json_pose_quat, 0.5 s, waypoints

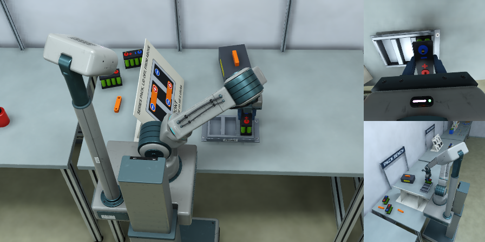R 359 -316 97, 0 0 -100, 4 -100 0, 44. Base. Camera -894 -258 1660, 61 10 -79, 10 -99 -5
{"arm": {"position": [0.359, -0.316, 0.097], "rotation": [0.001, -1.000, -0.018, -0.001], "gripper": 0.044}, "base": [0.000, 0.000, 0.000]}

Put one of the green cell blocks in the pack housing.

{"arm": {"position": [0.358, -0.316, 0.097], "gripper": 0.030}, "base": [0.000, 0.000, 0.001]}
